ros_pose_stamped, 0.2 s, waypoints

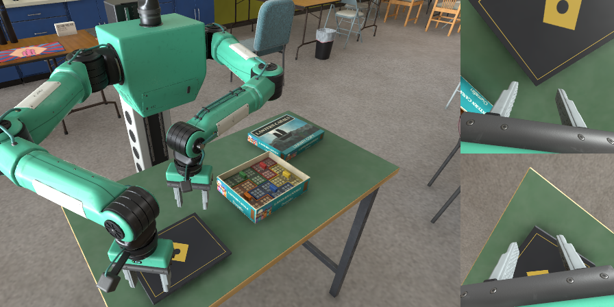R 711 -399 86, -1 0 -100, -72 -69 0, 60. L 563 -197 74, 0 1 -100, -72 -69 0, 60. Base. Camera 1099 -500 681, -63 51 -59, 63 78 0
right_pose: {position: {x: 0.7114, y: -0.3993, z: 0.0860}, orientation: {x: 0.919, y: -0.393, z: -0.004, w: 0.000}}
right_gripper: {position: 0.0603}
left_pose: {position: {x: 0.5630, y: -0.1967, z: 0.0742}, orientation: {x: -0.919, y: 0.394, z: 0.003, w: 0.001}}
left_gripper: {position: 0.0601}
base: {forward: 0.0000, left: 0.0000, turn_left: 0.000}

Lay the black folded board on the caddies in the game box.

right_pose: {position: {x: 0.7114, y: -0.3993, z: 0.0760}, orientation: {x: 0.920, y: -0.393, z: -0.002, w: 0.001}}
left_pose: {position: {x: 0.5629, y: -0.1968, z: 0.0751}, orientation: {x: -0.922, y: 0.387, z: 0.000, w: 0.000}}
base: {forward: 0.0010, left: 0.0004, turn_left: 0.000}
